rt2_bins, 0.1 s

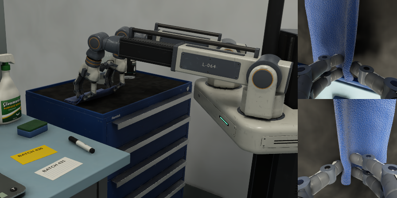R 490 -353 37, 16 -16 -97, 68 -70 23, 8, tips 0 -14 145, 12 11 146, -12 12 146. L 617 -222 40, 25 -24 -94, -66 66 -34, 8, tips 0 12 144, 12 -13 146, -12 -13 146. Camera 605 1209 482, -17 -94 -30, -99 16 4

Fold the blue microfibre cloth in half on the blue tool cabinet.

0 124 132 131 131 131 128 169 128 127 128 128 129 128 128 129 128 124 132 131 133 135 128 169 128 129 128 128 127 127 128 128 128
